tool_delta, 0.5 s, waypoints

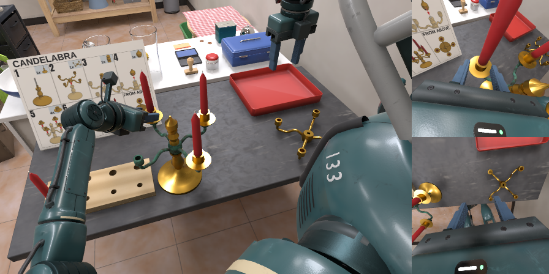R 196 338 607, 0 100 0, 91 0 41, 60. L -174 440 529, 37 57 73, 89 0 -45, 46. Base. Camera 635, -2 71 70, 100 3 0

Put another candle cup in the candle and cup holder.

R500500500 L507500513500500500500
